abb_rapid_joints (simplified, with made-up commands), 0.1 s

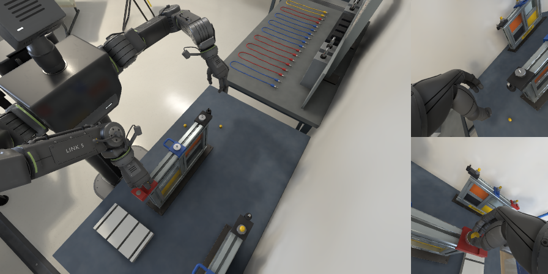R joints 134 24 -126 135 77 -68 125, 406 -76 290, -3 3 -100, 96 -27 -4, 10, tips 12 26 105, 21 49 106, 6 49 106, -9 36 47, -19 35 43. L joints 137 100 -116 132 84 -76 24, 396 356 343, 0 0 -100, -98 18 0, 41, tips 13 -13 104, 20 -66 105, 5 -67 105, -8 -33 56, -18 -33 50. Torso joints 722. Base. Camera 684 -175 965, -27 44 -86, 83 55 2
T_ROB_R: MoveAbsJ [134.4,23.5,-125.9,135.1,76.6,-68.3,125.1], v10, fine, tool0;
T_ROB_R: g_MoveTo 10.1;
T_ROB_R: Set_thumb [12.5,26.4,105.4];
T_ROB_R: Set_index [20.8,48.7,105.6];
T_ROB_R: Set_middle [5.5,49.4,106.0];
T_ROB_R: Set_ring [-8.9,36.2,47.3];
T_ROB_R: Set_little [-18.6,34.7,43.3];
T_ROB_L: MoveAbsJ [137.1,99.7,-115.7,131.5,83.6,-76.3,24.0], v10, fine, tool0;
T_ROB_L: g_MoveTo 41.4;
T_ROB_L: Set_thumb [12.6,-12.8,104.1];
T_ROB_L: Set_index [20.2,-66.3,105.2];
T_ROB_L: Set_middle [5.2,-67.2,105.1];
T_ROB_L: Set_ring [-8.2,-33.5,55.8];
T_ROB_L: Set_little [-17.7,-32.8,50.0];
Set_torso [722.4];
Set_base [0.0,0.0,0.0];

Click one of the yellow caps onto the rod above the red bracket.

T_ROB_R: MoveAbsJ [134.6,23.6,-125.8,135.0,76.8,-68.3,124.9], v20, fine, tool0;
T_ROB_R: g_MoveTo 12.3;
T_ROB_R: Set_thumb [12.5,25.0,105.4];
T_ROB_R: Set_index [20.8,51.2,105.5];
T_ROB_R: Set_middle [5.5,51.3,106.0];
T_ROB_R: Set_ring [-8.6,35.8,47.5];
T_ROB_R: Set_little [-18.5,34.7,44.1];
T_ROB_L: g_MoveTo 29.9;
T_ROB_L: Set_thumb [12.6,-17.9,104.0];
T_ROB_L: Set_index [19.7,-61.4,105.2];
T_ROB_L: Set_middle [5.2,-61.9,105.1];
T_ROB_L: Set_ring [-8.3,-33.4,55.8];
T_ROB_L: Set_little [-17.5,-32.8,49.9];
Set_base [-0.2,-0.3,0.0];
